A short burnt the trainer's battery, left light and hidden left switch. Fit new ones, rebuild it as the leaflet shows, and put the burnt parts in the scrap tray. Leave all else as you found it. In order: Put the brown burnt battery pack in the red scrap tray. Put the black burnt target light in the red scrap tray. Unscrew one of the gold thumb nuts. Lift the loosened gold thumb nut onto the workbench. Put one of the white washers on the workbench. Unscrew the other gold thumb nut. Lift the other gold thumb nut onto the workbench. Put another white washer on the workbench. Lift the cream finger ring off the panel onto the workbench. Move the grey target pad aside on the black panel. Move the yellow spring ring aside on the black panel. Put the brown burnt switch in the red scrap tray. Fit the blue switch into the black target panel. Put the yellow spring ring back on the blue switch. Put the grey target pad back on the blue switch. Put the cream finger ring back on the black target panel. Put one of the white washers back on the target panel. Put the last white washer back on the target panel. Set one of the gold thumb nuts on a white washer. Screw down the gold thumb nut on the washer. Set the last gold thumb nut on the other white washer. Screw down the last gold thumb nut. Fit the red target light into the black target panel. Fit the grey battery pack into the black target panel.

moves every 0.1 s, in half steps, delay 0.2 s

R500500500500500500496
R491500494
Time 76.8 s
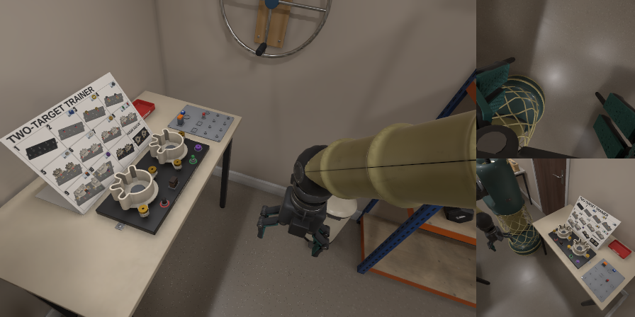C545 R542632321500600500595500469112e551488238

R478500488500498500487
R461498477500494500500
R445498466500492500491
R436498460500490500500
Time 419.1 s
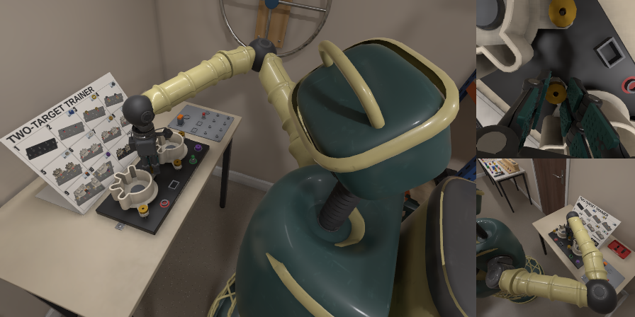C545 R441665399500600500523500403024e531593478

R500500498500580500500e501482494
R500500498500594500500
R500500498500600500500e502476490
R498500498500602500500
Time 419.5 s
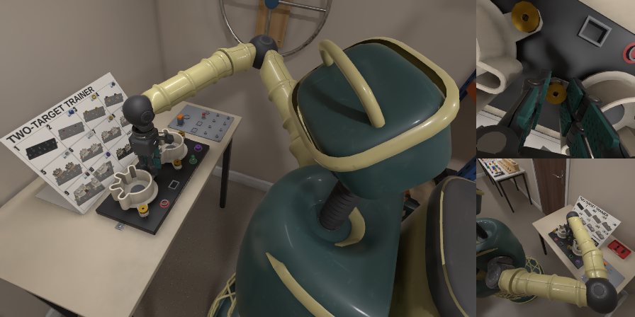C545 R441665399500600500476500403024e531590477

R498500498500604500500e502474490
R498500498500604500500
R500500500500602500500e502472488
R500500500500602500500
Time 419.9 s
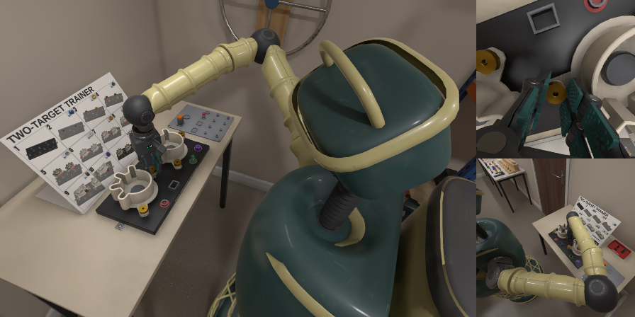C545 R441665399500600500414500449024e532584475

R500500500500602500500e501470484
R498500500500602500500
R498500498500602500500e499468482
R498500498500602500500
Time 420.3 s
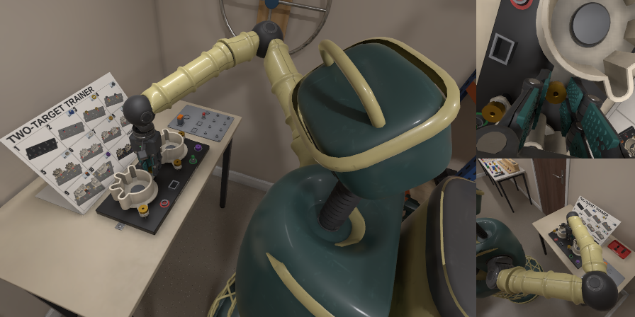C545 R441665399500600500406500534024e532575471

R498500500500604500500e500464480
R500500500500604500500
R500500500500602500500e501462474
R500500500500602498500e499464473
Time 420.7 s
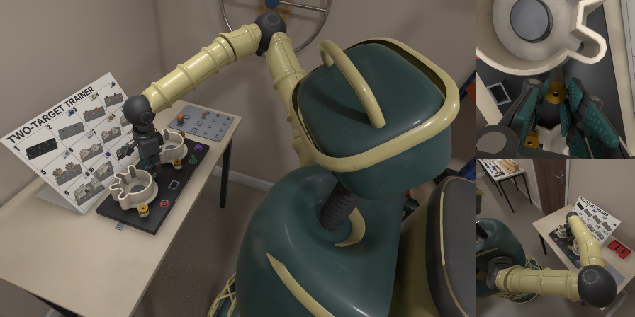C545 R442665399500600500450500586024e533569468

R498498500500602498500e497460469
R498498500500602500500
R498498500500604500500e498454463
R498498498500604500500
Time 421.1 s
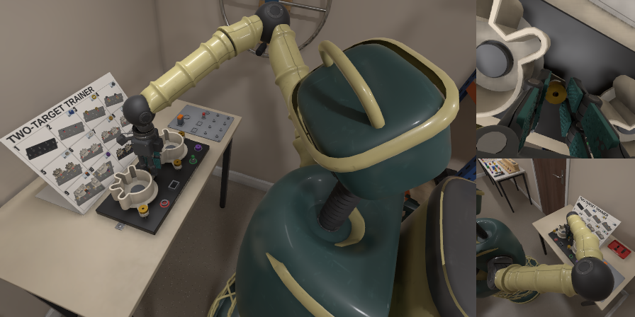C545 R441665399500600500526500597024e533560462

R498498500500602500500e496452455
R498498500502602500500e496454455
R498498500502602500500
R498498498500602500500e493446438
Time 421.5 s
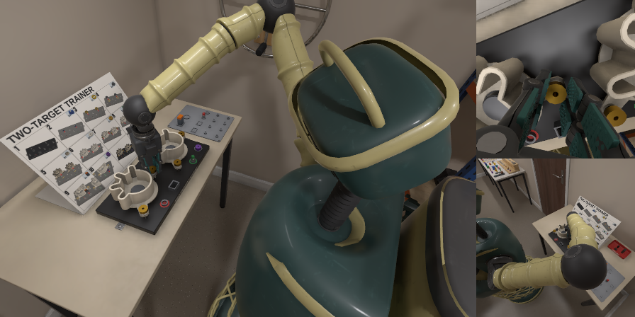C545 R441665399500600500591500540024e532547450

R498498498500602498500e493448436
R500498498500598498500e490450431
R500498498502584498500e491458437
R500498498502562498500
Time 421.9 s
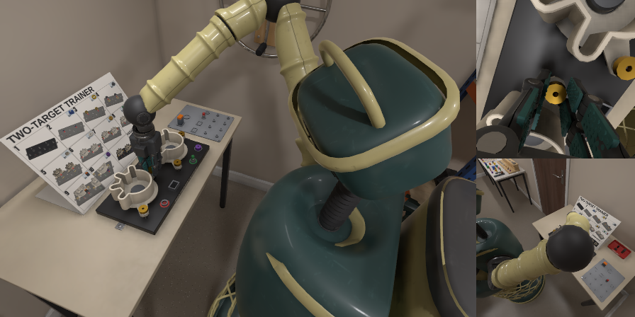C545 R441665399500600499596500473024e531538440

R500498500500534500500
hold
hold
hold
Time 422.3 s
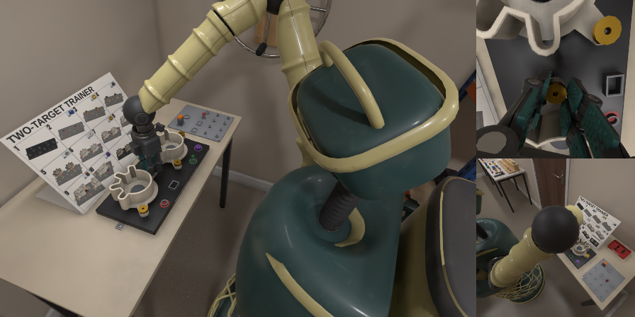C545 R441665399500600500573500431024e530532430

hold
hold
R498496500
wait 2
R500496500500500500515
R500496500500500500506
hold
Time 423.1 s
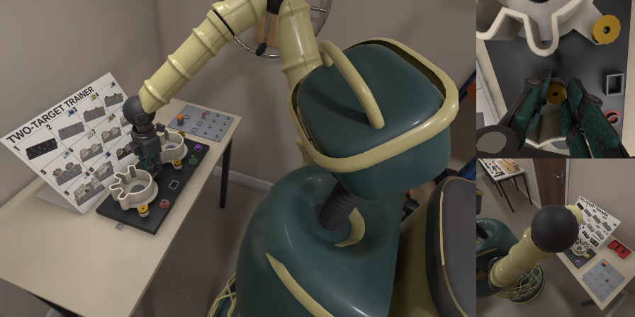C545 R441665399500600500573500431024e530532430

hold
R500500498500496500500
R500500498500482500500
R500500500500468500500e501518527
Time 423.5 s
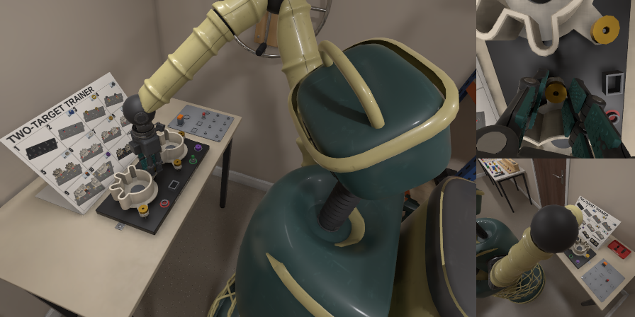C545 R441665399500600500573500431030e530531430

R500500502500454500500
R500502500500438500500e504532547
R500500498500420500500e506544560
R500500498500404500500e507550564
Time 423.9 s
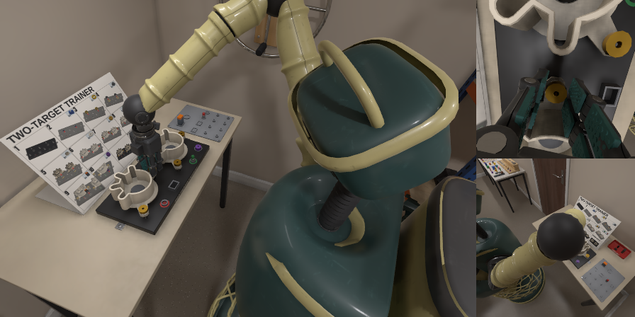C545 R441665399500600500590500455030e531534435

R500500500500398500500
R500502500500398500500e504552556
R500500500500398500500e502556555
R500500500500398500500
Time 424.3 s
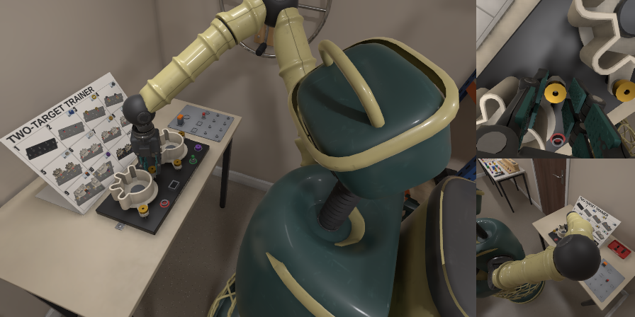C545 R441665399500600500593500536030e532548451

R500500498500398500500e501548541
R498500498500398500500e501552541
R500502500500398500500e500548536
R500502500500398500500
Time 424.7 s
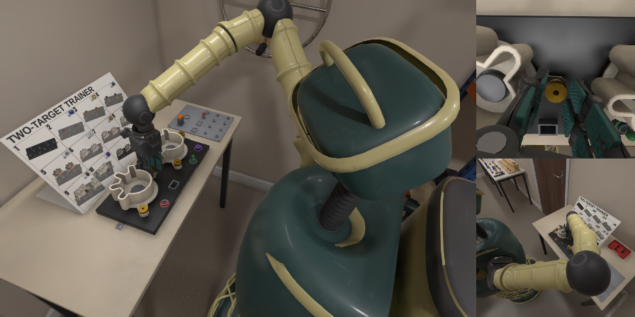C545 R442665399500600500549500587030e533556458

R500500498500398500500e499542528
R500498500500398500500
R500500500500398500500e498542524
R498500498500398500500
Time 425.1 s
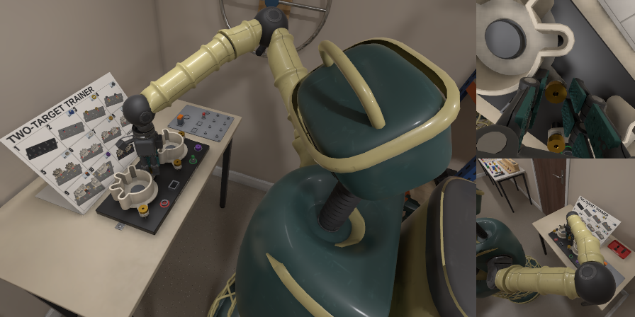C545 R441665399500600500472500596030e533566466

R498502500500398500500e496538520
R500500500500398500500e496538520
R500500500500398500500
R500500498500396500500e497532516
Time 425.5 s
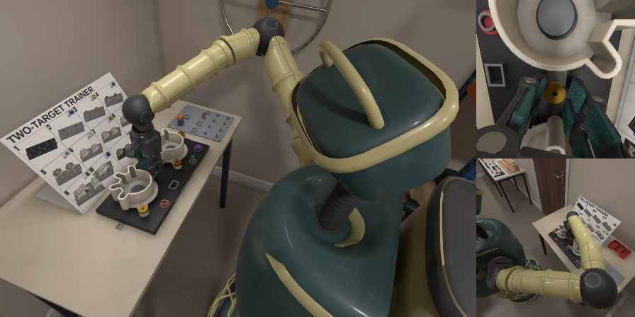C545 R441665399500600500412500548030e532574470

R500500498500396500500
R500500500500398500500e500532514
R500500500500398500500
R500500500500398500500e498530512
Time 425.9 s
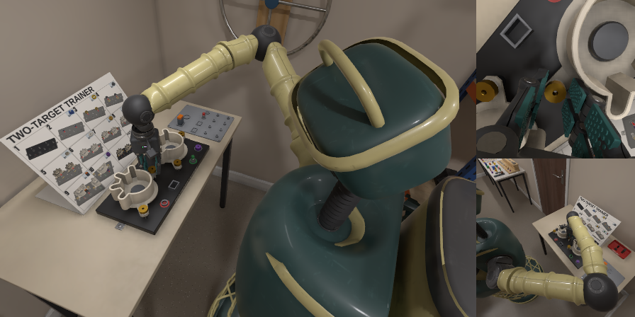C545 R441665399500600500404500471030e532581474

R500500498500398500500
R500500500500398500500e496530511
R500500498500398500500
R500500500500402500500e497526508
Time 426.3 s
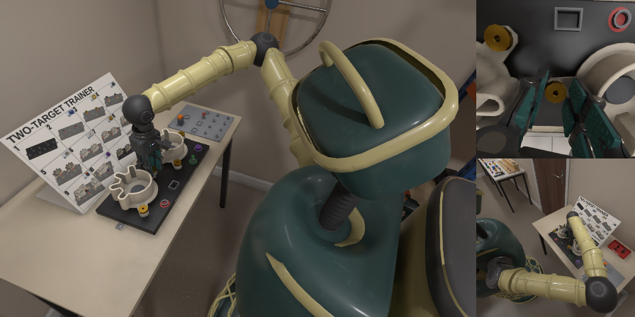C545 R441665399500600500462500407030e531589477

R500500500500416500500
R500500498500438500500
R500500498500468500500
R500500498500490500500
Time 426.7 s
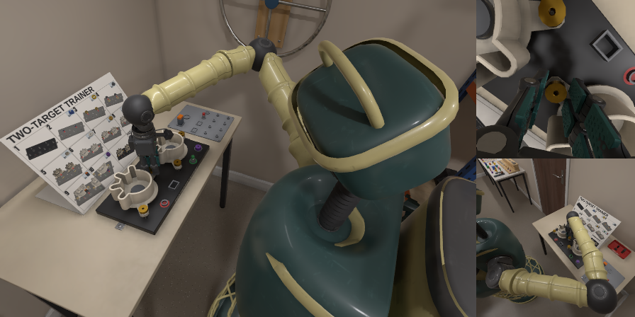C545 R441665399500600500524500403030e531593478

R500500500
hold
hold
R500498500500500500470
hold
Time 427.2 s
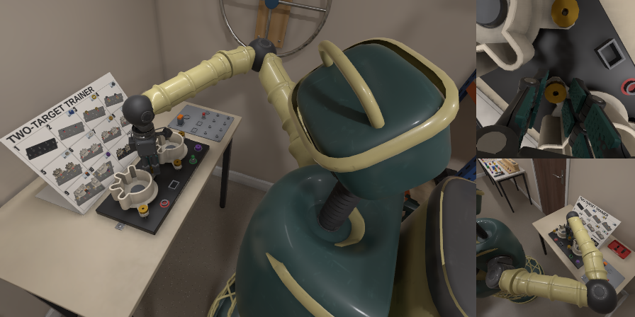C545 R441665399500600500529500404030e531593478

hold
hold
hold
R500500500500512500500e500506502
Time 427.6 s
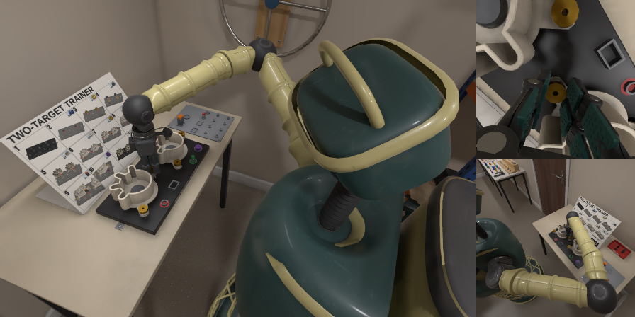C545 R441665399500600500529500404025e531593478

R498500500500526500500
R498500500500542500500
R498500500500556500500e501488496
R498500500500574500500
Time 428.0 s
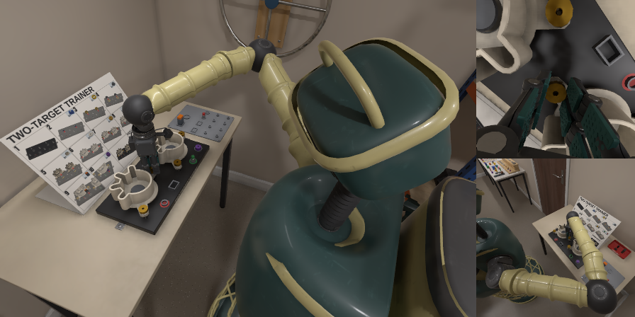C545 R441665399500600500520500402024e531593478

R500500500500590500500e501478492
R498500500500600500500
R500500500500604500500e502476490
R500500500500604500500
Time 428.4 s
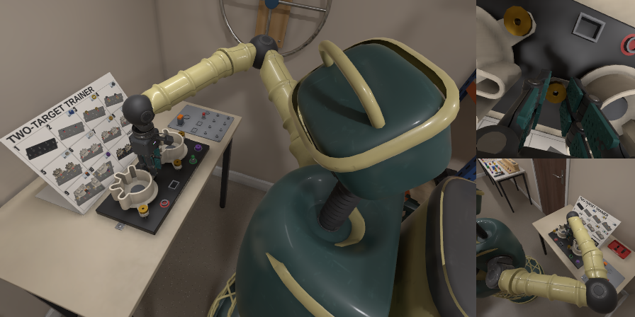C545 R441665399500600500465500406024e531590477

R500500500500602500500e502472488
R500500500502602500500e500474488
R498500500500602500500
R498500500500602500500e501468484
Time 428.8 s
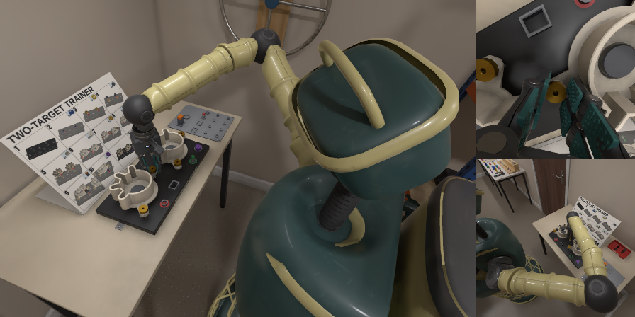C545 R441665399500600500409500459024e532583475

R498500498502604500500
R500500500500604500500e499466482
R500500500500602500500e499470484
R500500500500602498500
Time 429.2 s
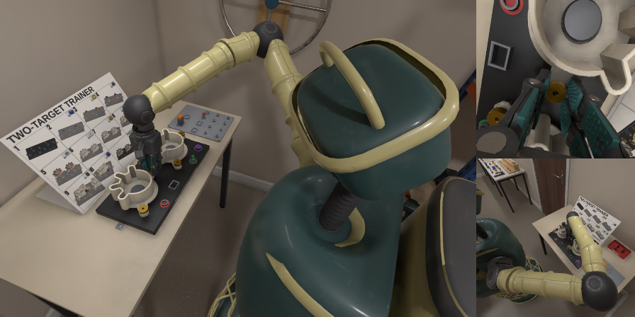C545 R441665399500600500407500536024e532576472

R500500500500602498500e500464478
R500500500500602500500
R500500500500602500500e499462473
R500500500500602498500e499462473
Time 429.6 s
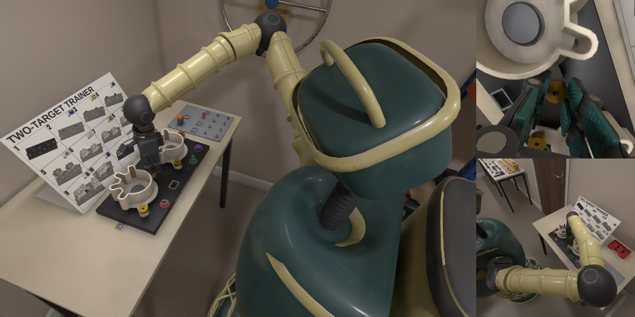C545 R442665399500600500460500592024e533569468

R500500500500602498500e497458469
R500500500500604500500e498456465
R500500500500604500500e498454463
R500500500500602500500e497454459
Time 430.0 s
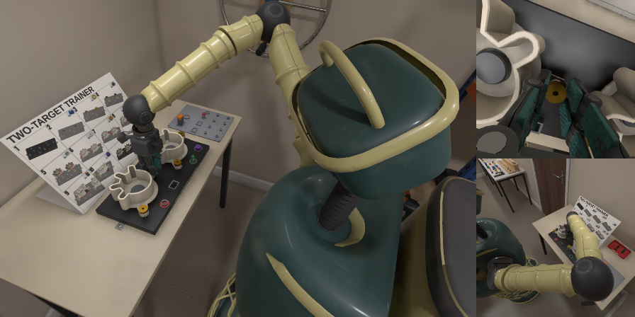C545 R441665399500600500537500593024e533560461

R498500500500602500500e496452455
R498500500500602500500e495450448
R498500498500602498500e494448444
R498500500500602498500e492448440
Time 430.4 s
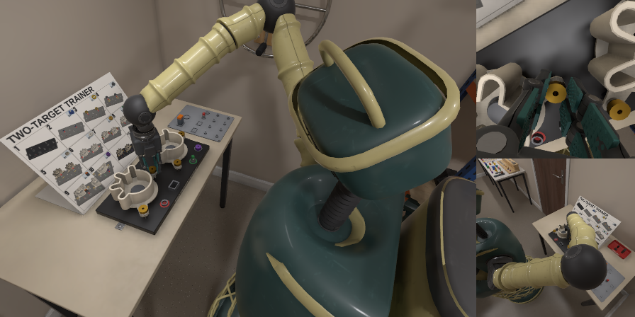C545 R441665399500600500592500539024e532549453

R498500500502602498500e491448435
R498500500502590498500
R498500500502572500500e491464446
R498500500500546500500
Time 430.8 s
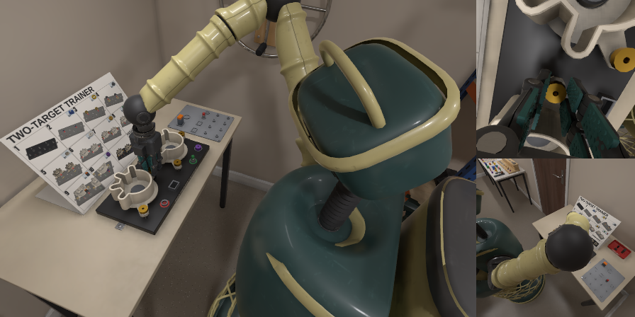C545 R441665399500600499592500462024e531538440

hold
hold
R498498500500500500515
R498498500500500500506
